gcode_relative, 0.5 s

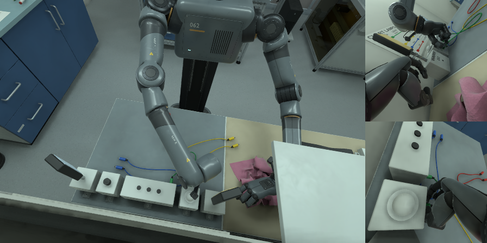R 631 -4 28, 24 33 -91, -44 -80 -40, 0, tips 14 36 107, 25 54 109, 6 45 63, -14 43 56. L 679 199 74, 50 -27 -82, -20 89 -41, 11, tips 17 -27 108, 26 -66 109, 6 -44 75, -13 -40 67. Base. Camera 782 -77 793, -51 1 -86, -10 99 7

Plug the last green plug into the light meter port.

T1 G91 G1 X0.0 Y0.3 Z0.0 A0.0 B0.0 C0.0 S6.4
T1 M100 (thumb) -1.0 -13.1 2.8
T1 M100 (index) 1.2 14.3 3.0
T1 M100 (middle) 0.0 -0.5 2.6
T1 M100 (ring) -0.1 -1.1 1.9
T2 G91 G1 X0.0 Y0.0 Z0.0 A0.0 B0.0 C0.0 S10.5
